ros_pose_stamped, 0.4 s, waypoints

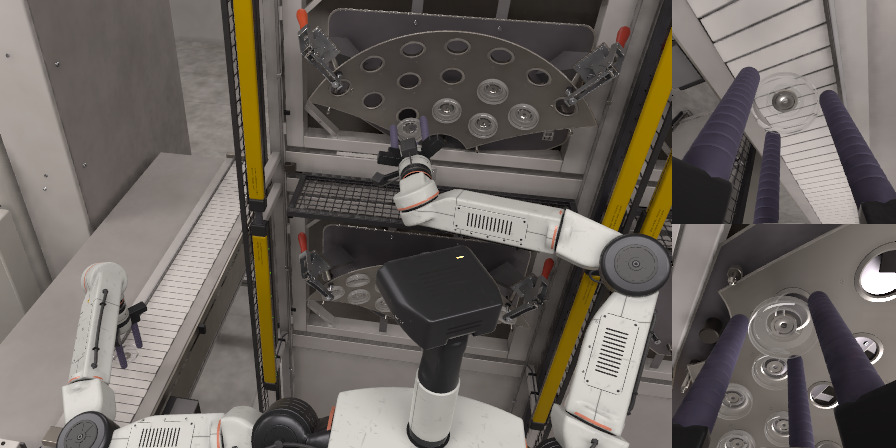R 680 89 628, 98 14 13, -16 97 15, 63. L 390 750 80, 0 0 -100, 12 99 0, 64. Camera -524 74 1236, 80 12 -59, 16 -99 2
right_pose: {position: {x: 0.6803, y: 0.0890, z: 0.6278}, orientation: {x: 0.004, y: 0.660, z: 0.112, w: 0.743}}
right_gripper: {position: 0.0631}
left_pose: {position: {x: 0.3898, y: 0.7498, z: 0.0801}, orientation: {x: -0.062, y: -0.998, z: 0.000, w: 0.001}}
left_gripper: {position: 0.0640}

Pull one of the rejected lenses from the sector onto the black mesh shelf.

right_pose: {position: {x: 0.6641, y: 0.0691, z: 0.5925}, orientation: {x: 0.072, y: 0.801, z: 0.089, w: 0.588}}
right_gripper: {position: 0.0469}
left_pose: {position: {x: 0.3894, y: 0.7498, z: 0.0804}, orientation: {x: -0.062, y: -0.998, z: 0.000, w: 0.001}}
left_gripper: {position: 0.0468}
